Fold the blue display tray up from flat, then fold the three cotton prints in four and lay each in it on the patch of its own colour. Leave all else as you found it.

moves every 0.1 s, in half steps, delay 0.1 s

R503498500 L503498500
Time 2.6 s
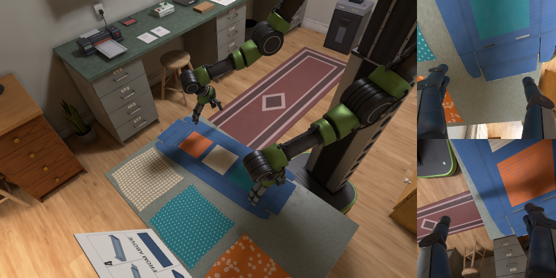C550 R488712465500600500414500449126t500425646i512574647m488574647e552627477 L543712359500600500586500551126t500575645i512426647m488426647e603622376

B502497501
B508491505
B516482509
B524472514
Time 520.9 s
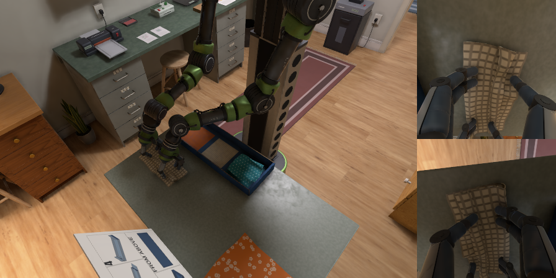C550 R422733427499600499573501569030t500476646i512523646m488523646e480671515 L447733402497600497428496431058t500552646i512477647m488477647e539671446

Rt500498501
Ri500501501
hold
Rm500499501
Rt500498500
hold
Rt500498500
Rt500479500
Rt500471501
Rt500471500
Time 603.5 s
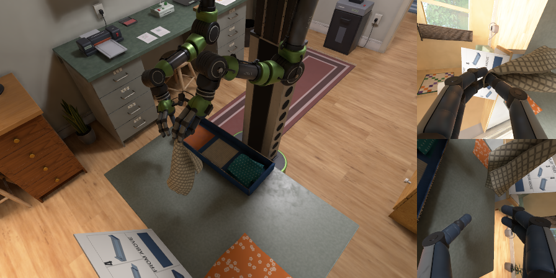C550 R450691417513550414465421449053t500464646i512534647m488534647e487640527 L470646373443540428525592531000t500505647i512494648m488495648e562641452

hold
hold
hold
hold
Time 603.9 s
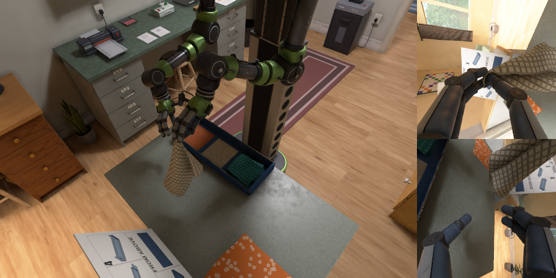C550 R450691417513550414465421449053t500464646i512534647m488534647e487640528 L470646373443540428525592531000t500505647i512494648m488495648e562641452

hold
hold
hold
hold
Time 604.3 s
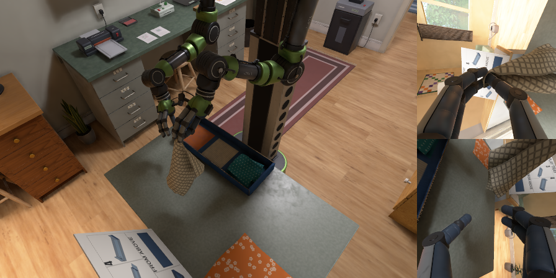C550 R450691417513550414465421449053t500464646i512534647m488534647e487640527 L470646373443540428525592531000t500505647i512494648m488495648e562641452

hold
hold
hold
hold
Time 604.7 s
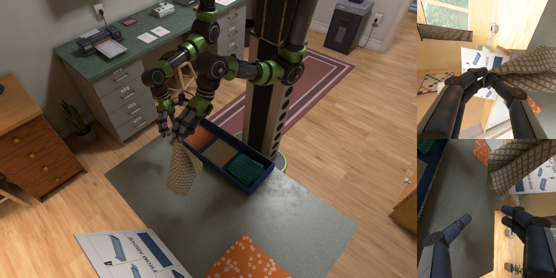C550 R450691417513550414465421449053t500464646i512534647m488534647e487640527 L470646373443540428525592531000t500505647i512494648m488495648e562641452

hold
hold
hold
hold
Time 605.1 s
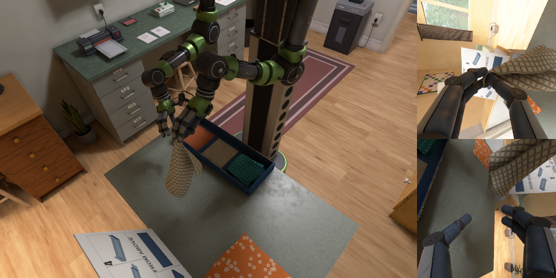C550 R450691417513550414465421449053t500464646i512534647m488534647e487640527 L470646373443540428525592531000t500505647i512494648m488495648e562641452

hold
hold
hold
hold
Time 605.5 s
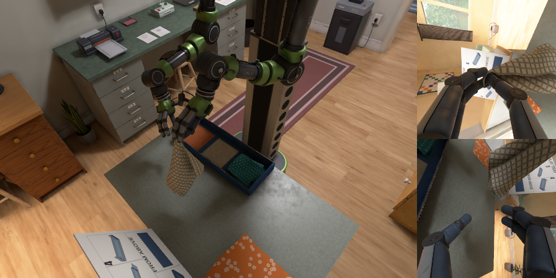C550 R450691417513550414465421449053t500464646i512534647m488534647e487640527 L470646373443540428525592531000t500505647i512494648m488495648e562641452

hold
hold
hold
hold
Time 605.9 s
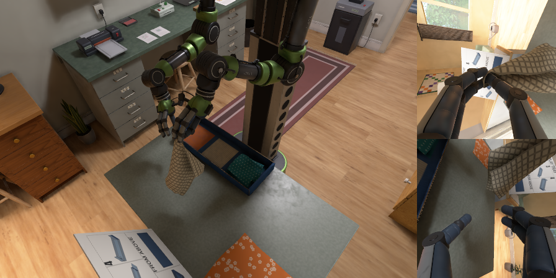C550 R450691417513550414465421449053t500464646i512534647m488534647e487640527 L470646373443540428525592531000t500505647i512494648m488495648e562641452

hold
hold
hold
hold
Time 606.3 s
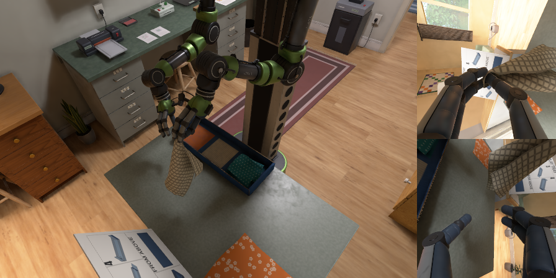C550 R450691417513550414465421449053t500464646i512534647m488534647e487640527 L470646373443540428525592531000t500505647i512494648m488495648e562641452

hold
hold
hold
hold
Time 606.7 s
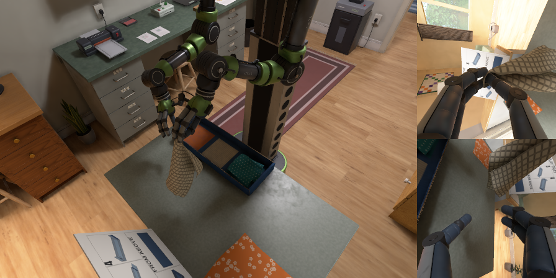C550 R450691417513550414465421449053t500464646i512534647m488534647e487640527 L470646373443540428525592531000t500505647i512494648m488495648e562641452

hold
hold
hold
hold
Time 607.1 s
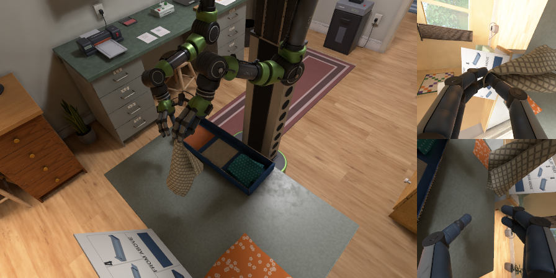C550 R450691417513550414465421449053t500464646i512534647m488534647e487640527 L470646373443540428525592531000t500505647i512494648m488495648e562641452

hold
hold
hold
hold
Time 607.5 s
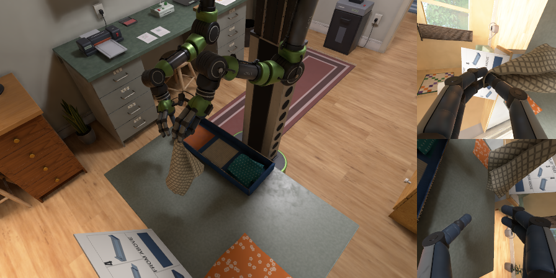C550 R450691417513550414465421449053t500464646i512534647m488534647e487640527 L470646373443540428525592531000t500505647i512494648m488495648e562641452

hold
hold
hold
hold
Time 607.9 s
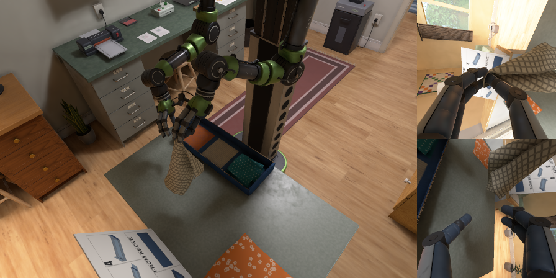C550 R450691417513550414465421449053t500464646i512534647m488534647e487640527 L470646373443540428525592531000t500505647i512494648m488495648e562641452

hold
hold
hold
hold
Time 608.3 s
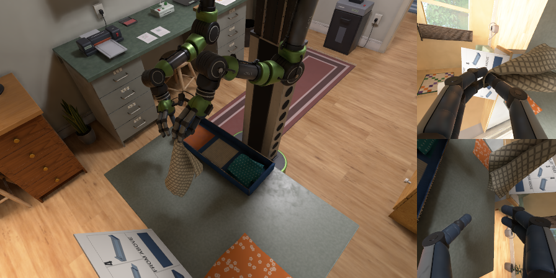C550 R450691417513550414465421449053t500464646i512534647m488534647e487640527 L470646373443540428525592531000t500505647i512494648m488495648e562641452

hold
hold
hold
hold
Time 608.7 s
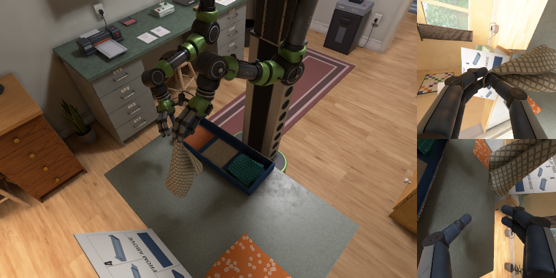C550 R450691417513550414465421449053t500464646i512534647m488534647e487640527 L470646373443540428525592531000t500505647i512494648m488495648e562641452

hold
hold
hold
hold
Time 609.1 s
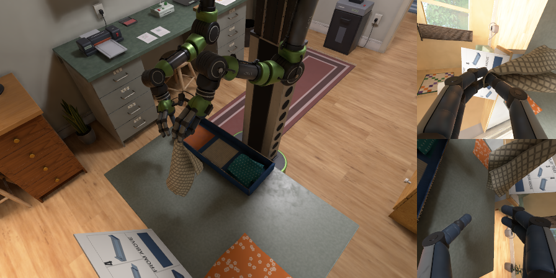C550 R450691417513550414465421449053t500464646i512534647m488534647e487640527 L470646373443540428525592531000t500505647i512494648m488495648e562641452

hold
hold
hold
hold
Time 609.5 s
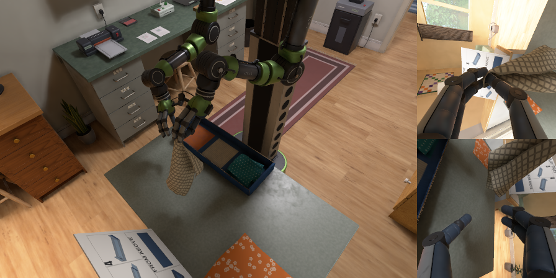C550 R450691417513550414465421449053t500464646i512534647m488534647e487640527 L470646373443540428525592531000t500505647i512494648m488495648e562641452

hold
hold
hold
hold
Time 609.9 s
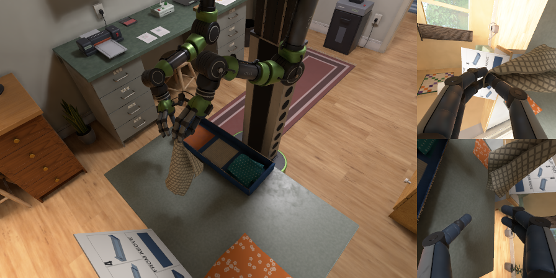C550 R450691417513550414465421449053t500464646i512534647m488534647e487640527 L470646373443540428525592531000t500505647i512494648m488495648e562641452

hold
hold
hold
hold
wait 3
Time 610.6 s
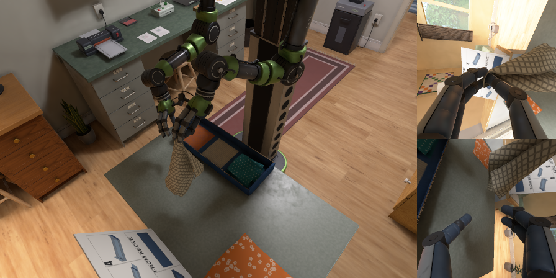C550 R450691417513550414465421449053t500464646i512534647m488534647e487640527 L470646373443540428525592531000t500505647i512494648m488495648e562641452

hold
hold
hold
hold
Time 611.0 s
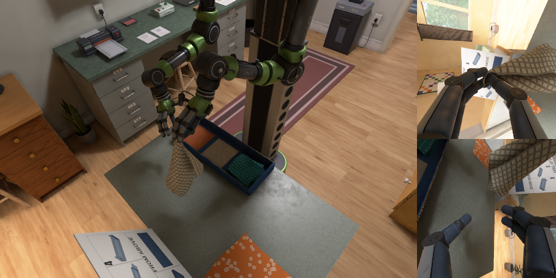C550 R450691417513550414465421449053t500464646i512534647m488534647e487640527 L470646373443540428525592531000t500505647i512494648m488495648e562641452

hold
hold
hold
hold
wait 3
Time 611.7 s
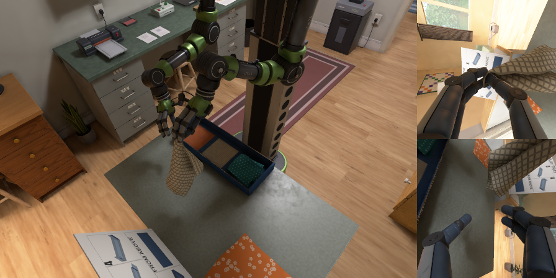C550 R450691417513550414465421449053t500464646i512534647m488534647e487640527 L470646373443540428525592531000t500505647i512494648m488495648e562641452

hold
hold
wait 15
R500502503499502498500 L497502505
R500502503499504496500 L495502507500498500500
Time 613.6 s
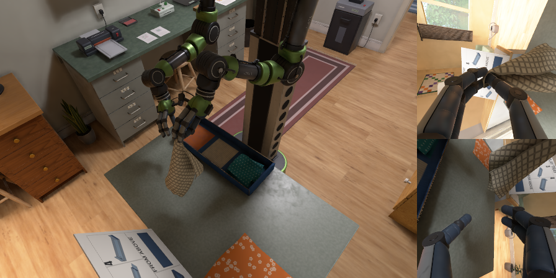C550 R450691417513550414465421449053t500464646i512534647m488534647e487640528 L470646373443540428525592531000t500505647i512494648m488495648e562641452

R500502503498508494500 L494500508
R500502503496510493500 L492500509500496500500
R501502504497512490500 L492500509500496500500
R501502504495514488500 L489500512500494500500
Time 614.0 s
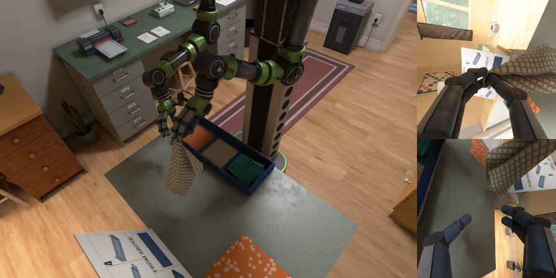C550 R450691417510548413460422452053t500464646i512534647m488534647e488640528 L469645374445540427524592532000t500505647i512494648m488495648e561641452

R501500504493516485500 L488500513500494500500
R501500504491520484500 L486502514500492500500
R503498503492522481500 L487502516500492500500
R504500505490524479500 L486500517502490499500
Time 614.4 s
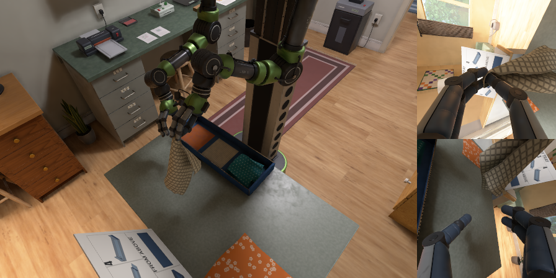C550 R451691417505544410449424460053t500464646i512534647m488534647e490640530 L467645376448540425523592533000t500505647i512494648m488495648e560641451

R504500505492526478500 L484500519502490499500
R504500505491528477500 L483500520500488500500
R504498505489530475500 L481500521500488500500
R507500505488532473500 L480500522500488500500
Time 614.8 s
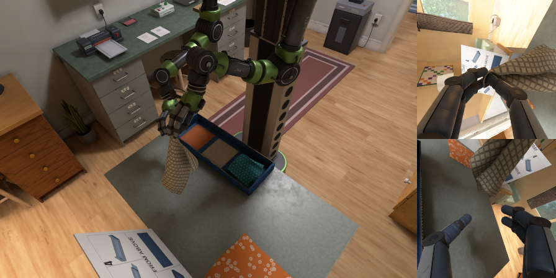C550 R451690417497539408434430473053t500464646i512534647m488534647e492641534 L465645378452540422521592534000t500505647i512494648m488495648e557640451

R507500505487534472500 L480498522500488500500
R507498505487534472500 L480500522500486500500
R507498505485536470500 L478500524500486500500
R505498503485536470500 L477500525500486500500
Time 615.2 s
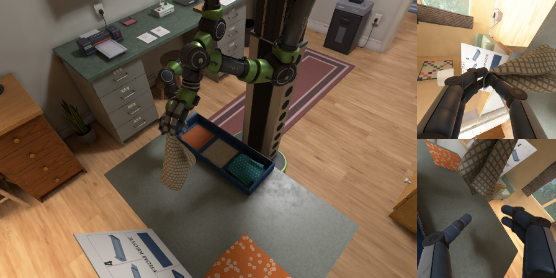C550 R453689417484534407421440491053t500464646i512534647m488534647e496641538 L462645381458540419518592536000t500505647i512494648m488495648e554640451

R505500503486538468500 L477500525500484500500
R505498503486538468500 L477500525502484499500
R507498505486538468500 L477498525500484500500
R507498505486538468500 L477500525500486500500
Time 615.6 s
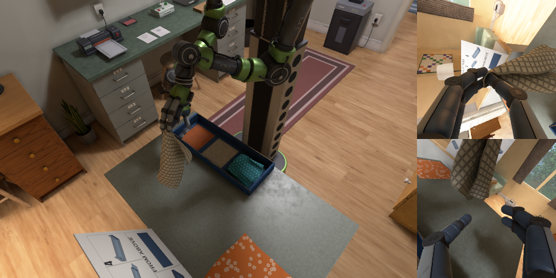C550 R453689417471530409412455514053t500464646i512534647m488534647e499641542 L459645385465541415515591538000t500505647i512494648m488495648e549639451

R508498504486540468500 L477498525500484500500
R505498503486540468500 L477500525500484500500
R507498502486538468500 L475498524500484500500
R505500503487538469500 L477500525500486500500
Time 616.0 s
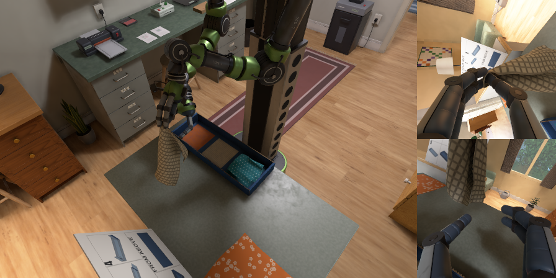C550 R454688417457530415411473536053t500464646i512534647m488534647e501641546 L456644388473540413512592538000t500505647i512494648m488495648e543638451

R505500503487538469500 L475500524502486499500
R505500503487536469500 L478500524502486499500
R504502505487534472500 L478498524500486500500
R504504505491528477500 L480500522500486500500
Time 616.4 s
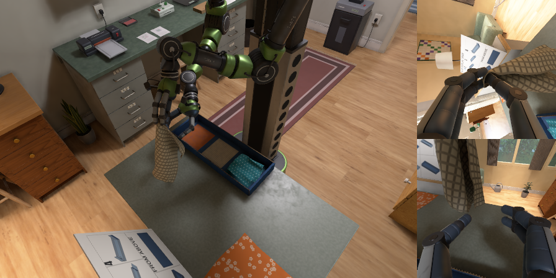C550 R455687417444533424418493557053t500464646i512534647m488534647e501641549 L452644392481541411509591540000t500505647i512494648m488495648e538636451

R501506504493522482500 L480500522500486500500
R501506504495514488500 L480500520500488500500
L481500518500488500500
L483500517500490500500
